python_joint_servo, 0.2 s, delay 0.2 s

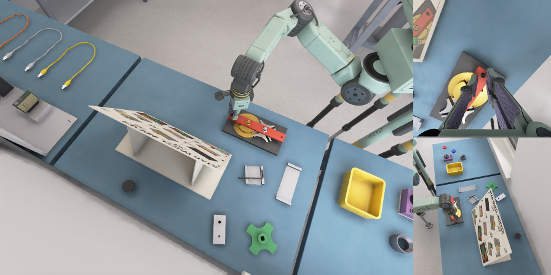R joints 43 109 -81 100 -69 95 53, 706 85 62, -1 1 -100, 11 -99 -1, 17. Torso joints 573. Base. Camera 823 506 776, -1 -40 -92, -100 -2 2
arm.servo_j([0.755, 1.895, -1.407, 1.748, -1.212, 1.666, 0.932])
arm.gripper.move(0.017)
torso.move(0.573)
base.move(0.000, 0.000, 0.000)

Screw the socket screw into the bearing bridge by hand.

arm.servo_j([0.752, 1.843, -1.364, 1.742, -1.253, 1.716, 0.243])
torso.move(0.571)
